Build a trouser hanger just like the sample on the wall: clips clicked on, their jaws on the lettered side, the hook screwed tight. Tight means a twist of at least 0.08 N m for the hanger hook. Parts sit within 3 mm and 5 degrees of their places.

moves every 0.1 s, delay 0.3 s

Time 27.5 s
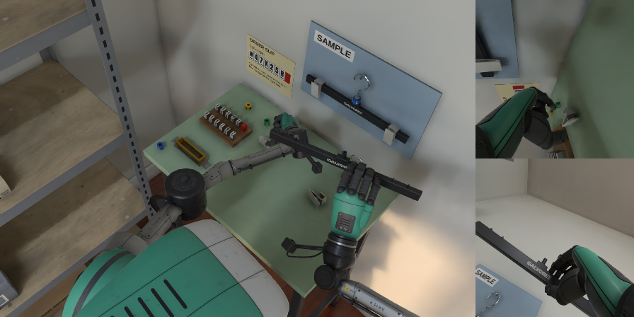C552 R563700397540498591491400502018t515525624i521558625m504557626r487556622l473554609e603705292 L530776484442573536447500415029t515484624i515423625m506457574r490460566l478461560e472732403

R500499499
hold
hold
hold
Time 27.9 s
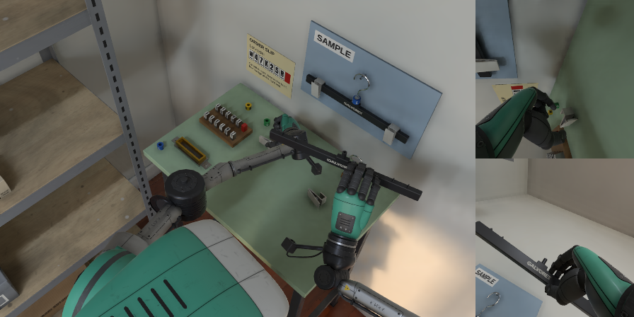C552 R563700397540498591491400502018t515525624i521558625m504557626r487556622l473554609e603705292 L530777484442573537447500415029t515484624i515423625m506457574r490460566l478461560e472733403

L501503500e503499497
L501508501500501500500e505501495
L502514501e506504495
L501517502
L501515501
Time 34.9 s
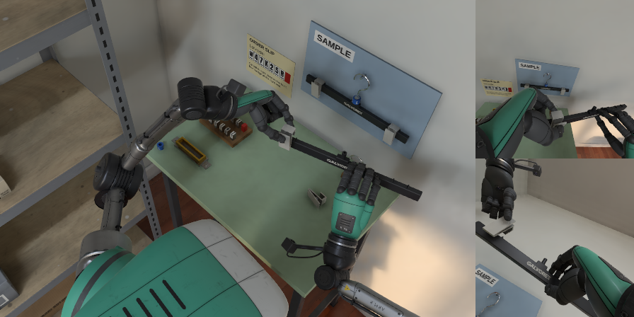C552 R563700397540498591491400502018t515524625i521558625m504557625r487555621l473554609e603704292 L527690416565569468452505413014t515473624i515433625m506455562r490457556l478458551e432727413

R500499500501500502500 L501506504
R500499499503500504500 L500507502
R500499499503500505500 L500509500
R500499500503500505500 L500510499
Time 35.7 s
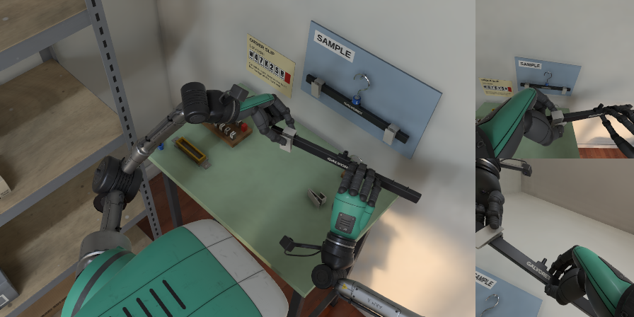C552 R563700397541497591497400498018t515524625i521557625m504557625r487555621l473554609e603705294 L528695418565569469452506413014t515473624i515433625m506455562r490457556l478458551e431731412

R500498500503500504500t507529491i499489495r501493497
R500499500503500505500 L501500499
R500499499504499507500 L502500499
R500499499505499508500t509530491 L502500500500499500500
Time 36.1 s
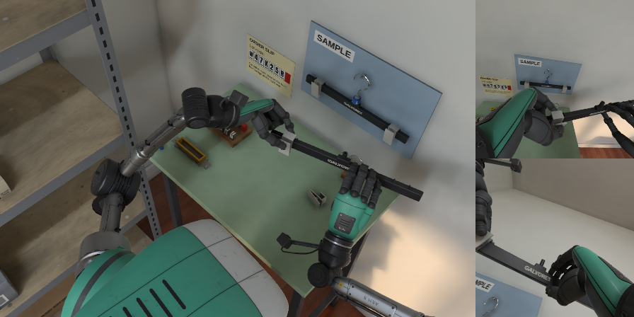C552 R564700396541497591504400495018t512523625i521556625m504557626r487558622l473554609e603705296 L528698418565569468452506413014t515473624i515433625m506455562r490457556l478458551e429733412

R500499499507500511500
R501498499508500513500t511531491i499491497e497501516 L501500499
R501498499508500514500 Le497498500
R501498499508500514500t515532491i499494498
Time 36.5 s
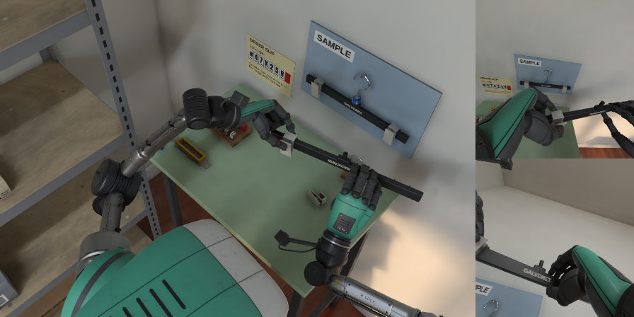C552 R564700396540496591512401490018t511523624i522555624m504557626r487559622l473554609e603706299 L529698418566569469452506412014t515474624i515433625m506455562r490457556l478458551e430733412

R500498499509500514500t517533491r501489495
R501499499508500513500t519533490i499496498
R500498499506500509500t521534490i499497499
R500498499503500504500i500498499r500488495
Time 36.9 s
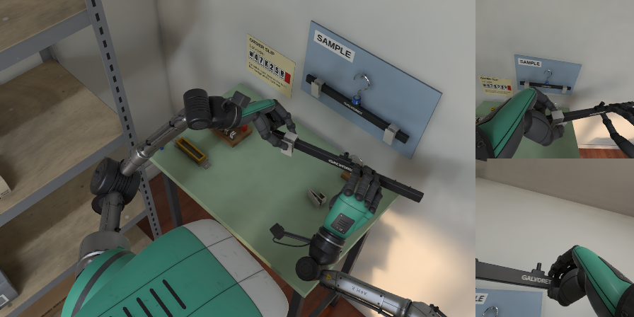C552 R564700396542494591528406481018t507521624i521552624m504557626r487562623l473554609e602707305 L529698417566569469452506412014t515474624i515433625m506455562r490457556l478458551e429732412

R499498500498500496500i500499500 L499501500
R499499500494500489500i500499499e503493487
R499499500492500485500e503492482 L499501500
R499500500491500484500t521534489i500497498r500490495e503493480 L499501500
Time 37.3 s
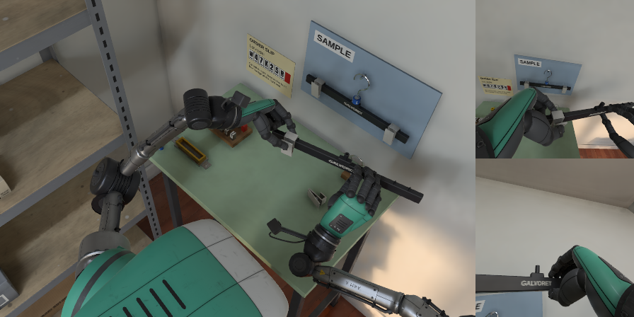C552 R564699396542492590538411475018t505521624i520551623m504557626r488563623l473554609e601709309 L529698417566569469452506412015t515474624i515433625m506455562r490457556l478458551e429732412

R499500500490500484500i500495498e503495479 L499502500
R499501501491500486500
R499498500495500491500t515532490i499492497m500492496r501494498
hold
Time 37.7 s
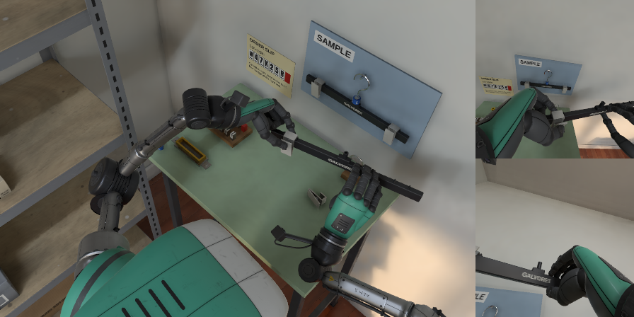C552 R564699396541494591518403486019t511522625i521554624m504557626r487561622l473554609e602706302 L528697418566569469452507412015t515474624i515434625m506455562r490457556l478458551e429732412

Rt512530490i499489496r500496499
hold
hold
hold
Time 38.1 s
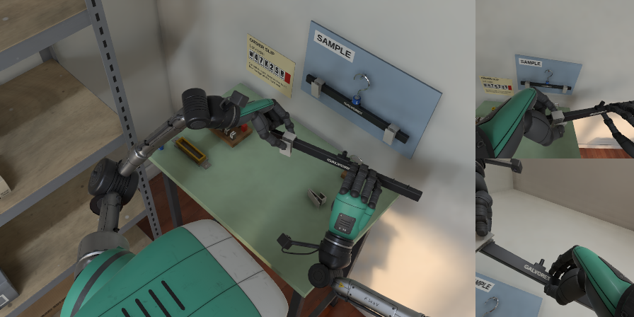C552 R563700396540496591503400495018t516524625i521557625m504557626r487558621l473554609e603705296 L528698418566569469452506412015t515474624i515434625m506455562r490457556l478458551e428732412

hold
Lt500493499i501507499
Lt501500500i500501500
Rt510530490r501495498 Lt500501500i500499500
Lt500502500i500498500
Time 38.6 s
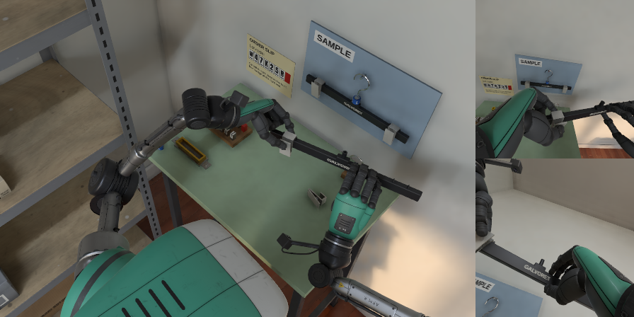C552 R563700396540497591503400495018t516524625i521557625m504557626r487558621l473554609e603705296 L528698418566569469452506412016t515474624i515433626m506455562r490457556l478458551e428732412

Lt500502500i500498500
Lt500502500i500497500
Lt500508500i500492500m500501504r500502504l500501503
Lt500507500m500502507r500502505
Lm500501508r500502509l501502506
Lm500501507r500501507l500501503
Lm500500505r499500508
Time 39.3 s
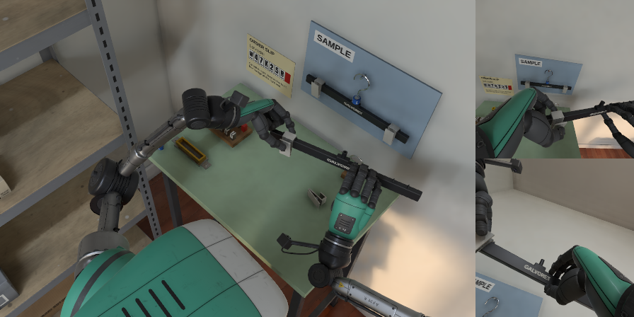C552 R563700396540497591503400495018t516524625i521557625m504557626r487558621l473554609e603705296 L528698418566569469452506412022t515478624i515428626m506455563r490457556l478459551e428732412

Ri499489496m500491495 Lr500500507l500500502
L500499499
L500497499m500500501
L500492500r500500502l501500502
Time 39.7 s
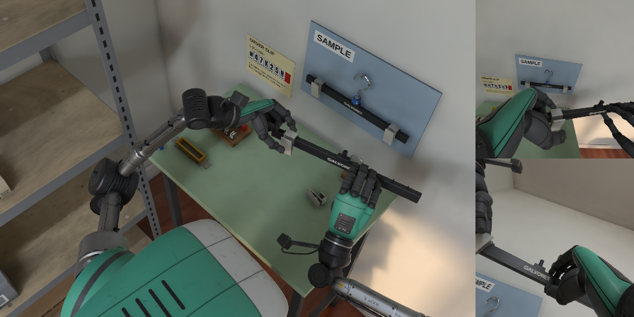C552 R563700396540497591503400495018t516524625i521557625m504557626r487558621l473554609e603705296 L528698418566569469452506412029t515484624i515423626m506457572r490459566l478460556e428732412

L499485501
L493481504r499500501
Rt508530491r501497499 L484484509501501500500r499499500
L473495516503501503500r500499498
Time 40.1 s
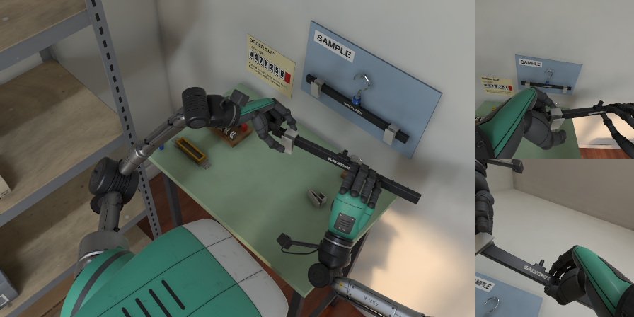C552 R563700396540497591503400495018t516524625i520557625m503557625r487558621l473554609e603705296 L528697418566569469452506412029t515484624i515422626m506457574r490460570l478460558e429731412

Rt504528491i500487495 L464510523505501507500r500499497
Rt499525491i500483493r500501501 L462523526508501511500r500500498
Rt497524492i500482493 L466532525512502515500r500500498
Rt496524492 L476540521515503518500
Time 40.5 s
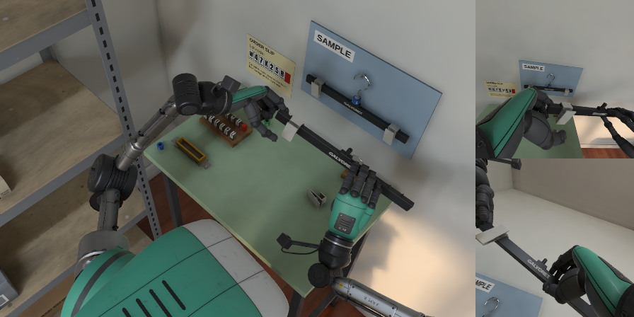C552 R563700396540496591503400495017t523527625i520560626m503556625r488555620l473554609e603705296 L522691421564571470451507413029t515484624i515423626m506457574r489459570l479460559e427728412

L489547518516503520500r500500498
L500553514516503521500r500501499
Rt498525492r500499500 L507558512515503521500r500501499
L511560511515503520500r500501499
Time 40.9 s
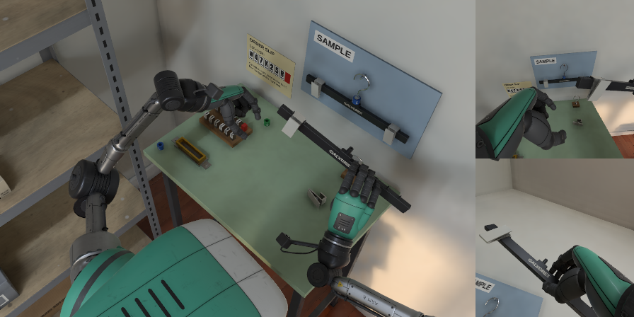C552 R563700397540496591504400495017t521526625i520560626m503556625r488556620l473554609e603705296 L508704432548586481448510415029t515484624i515423626m506457574r490459568l479460559e417730410

Rt497525492 L512560511516503520500
L512560510516503520500
L511561510516503520500
Rt498526491i500484494m502491496r500498499 L514558509516504520500e514511502
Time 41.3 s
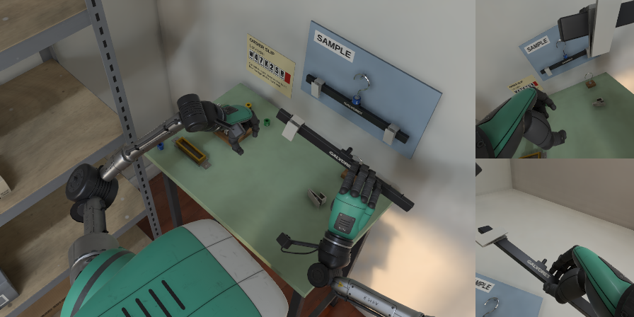C552 R563700397540497591504400495017t519526625i520560626m503557625r488556621l473554609e603705296 L509728438520598499440512421029t515484624i515423626m506457574r490460567l479460559e416735409

L519553506516503520500e523509504
L529542500517503519500
L539530493517503519500
Rt499528491i499487495m500491496 L550517487516503520500
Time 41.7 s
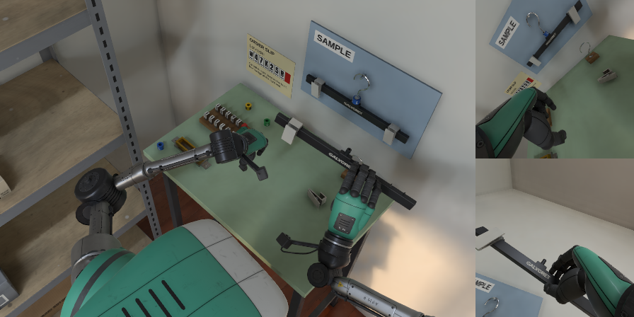C552 R563700396540496591504400495018t518525625i520559626m503557625r488556621l473554609e603705296 L512754444492597521433510426029t515484624i515423626m506457574r490460566l479460559e420740409

L558508482516503520500
L563503479516503519500e579488486
L563502477515503517500e577486477
L558504478512503514500
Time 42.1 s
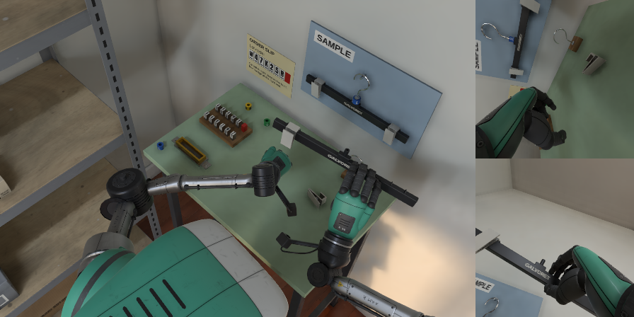C552 R563700397540496591504400495018t516524625i521558625m505557625r487557621l473554609e603706296 L526767443467584543428506431029t515484624i515423626m506457574r490460566l479460559e441742411

L549508481509502510500
L536513486506501506500
L523517492
R499499500 L512517496
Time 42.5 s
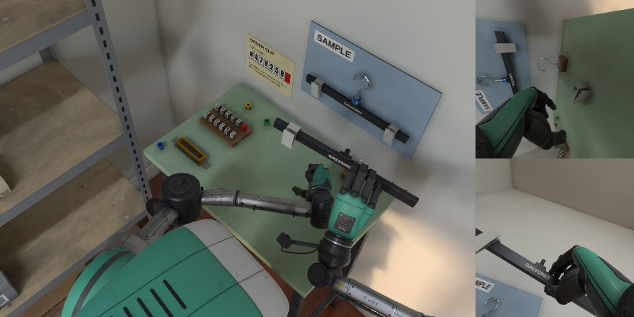C552 R563700397540497591504400495018t516524625i520558625m504557625r487557621l473554609e603706296 L551768435450563559424501435029t515484624i515423626m506457574r490460566l479460559e472737402

Rt498528491 L505514498
L501508499
hold
hold
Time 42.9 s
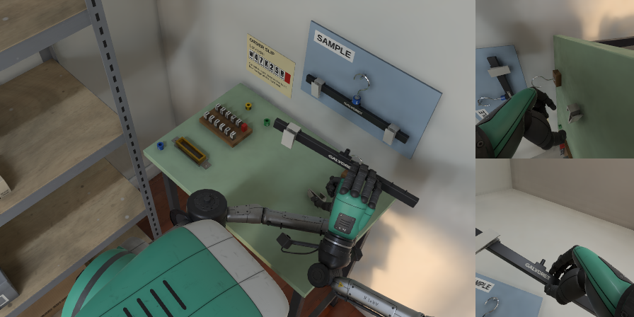C552 R563700396540497591504400495018t516524625i520558625m504557625r487557621l473554609e603706296 L561774431447556563424500436029t515484624i515423626m506457574r490460566l479460559e484739393

hold
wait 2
L500504501
L501509502500501500500
L501515502
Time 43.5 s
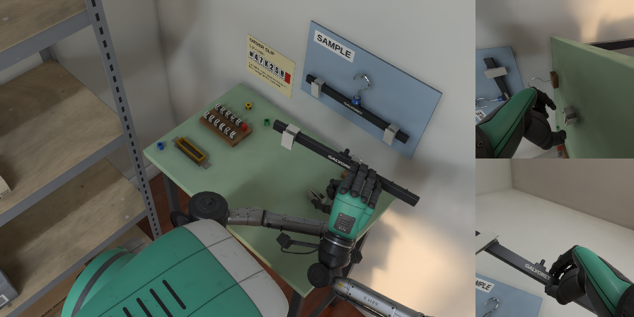C552 R563700396540496591504400495018t515524625i520558625m504557626r487558621l473554609e603706296 L562777431447557563423500436029t515484624i515423626m506457574r490460566l479460559e484740393

L501517502
L500514501500500499500
L500508500
L499504500
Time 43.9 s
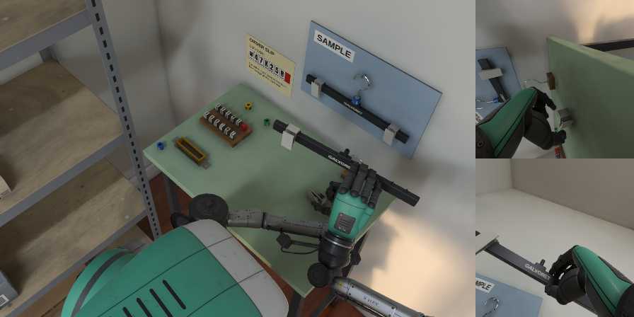C552 R563700396540497591504400495018t515524625i520558625m504557626r487558621l473554609e603706296 L562781432448557563423500436029t515484624i515423626m506457574r490460566l479460559e484742392

hold
hold
Lt500497500i500503500
Lt500495500i500506500
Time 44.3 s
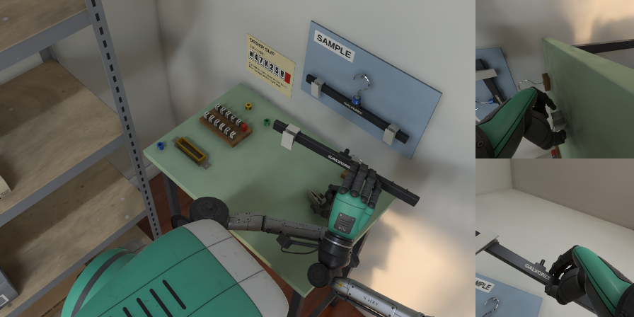C552 R563700396540497591504400495018t515524625i520558625m504557626r487558621l473554609e603706296 L562785432448557563423500436029t515484624i515423626m506457574r490460566l479460559e484744391

hold
Lt500496500i500506500
Lt500496500i500506500
Li500506500
Lt500496500i500506500
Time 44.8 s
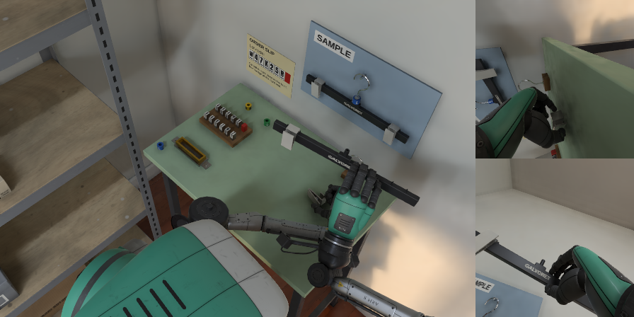C552 R563700396540496591504400495018t515524625i520558625m504557626r487558621l473554609e603706296 L562785432448557563423500436022t515480624i515428626m506457574r490460566l479460559e484744391

Rm500491496r501495498 Lt500496500i500506500
Lt500497500i500504499
Lt500493498i501508497m500500497r500500497l500500498
hold
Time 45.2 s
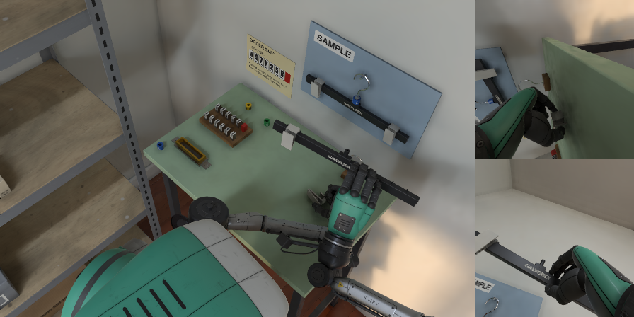C552 R563700396540497591504400495018t515524625i520558625m504557626r487558621l473554609e603706296 L562785432448557563423500436017t515477624i515433626m506457574r490460566l479460559e484744391

Lt500490498i501509498m500500497r500500497l501500497
Lm500500497r500500497
Lm500500497r500500497l501500498
Lm500500497r500500497l500500498
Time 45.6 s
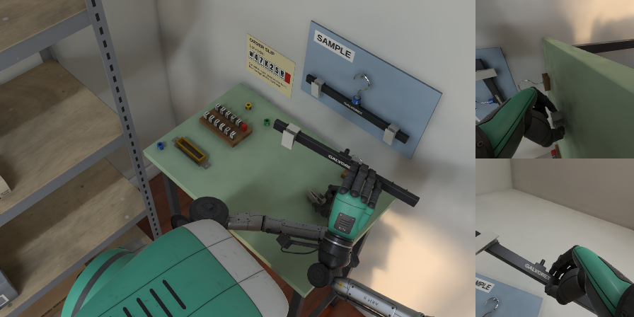C552 R563700396540497591504400495018t515525625i520558625m504557626r488558621l473554609e603706296 L562785432448557563423500436016t515477624i515435625m507456572r490460564l479460558e484744391

L500498499
L500493499i502510498m500500497r500499497l500500498
L498487500
L491480503e491489511
L482475505t501491498m500499498r500499498l500499499e483487518
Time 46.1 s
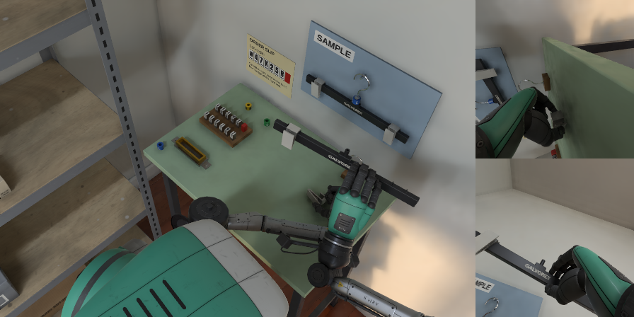C552 R563700396540497591504400495018t515525625i520558625m504557626r488558621l473554609e603706296 L562784432448557563423500436015t515476624i515434626m507456568r490460561l479460555e484744391

L470473508
L460476510
R500503500 L451480513m500500499r500498499l500499499
R502507500500500499500 L446483514
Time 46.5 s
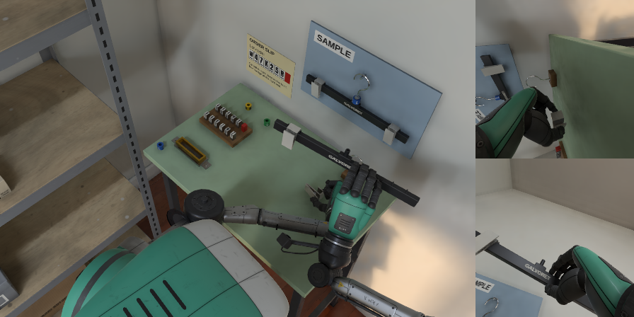C552 R563700396540496591504400494018t515525625i520558625m504557626r488558621l473554609e603706296 L559777433448557564423501437015t515476624i516435626m507456565r490459558l479460553e480740396

R504514499500499499500 L444485515498499499500e445494522
R505520499501498498500 L443485515496498497500e443493518
R508528500501498498500e504519497 L443484515493497493500e439495512
R510535501500498497500e505526495 L445483515490496489500e437497506
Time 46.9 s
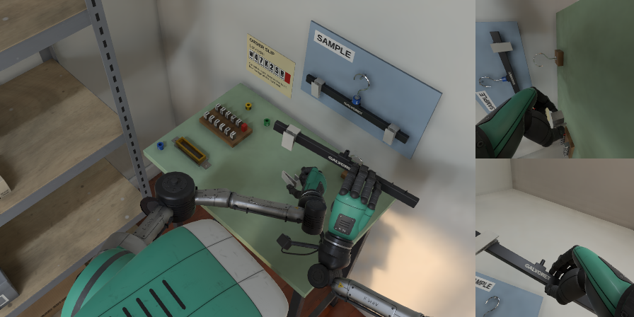C552 R564701397540496591503400495018t515525625i520558625m504557626r488558621l473554609e603706296 L540768438449558564422501437016t515476624i516435626m507455564r490457557l478459552e462738407

R511540500500497497500e505529493 L452479514487495485500e442496501
R511544499500497497500e503531493 L462476510485495483500e452496498
R508543500500497497500 L481469505484495482500e472493498
R505538502500498497500 L499463501484495482500
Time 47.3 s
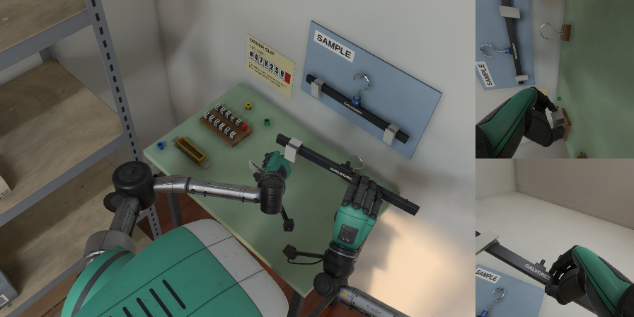C552 R567712397538495593500400494018t515525625i520558625m504557626r488558621l473554609e605714295 L517762444454568557424503435016t515476624i516435626m507456564r490457557l478458552e437736412

R499531505501498497500e499516511 L517458496484495482500
R493525508500498498500e498518513 L528455493484495482500
R485518511 L534454491484495482500
R480511513 L534453491485495482500
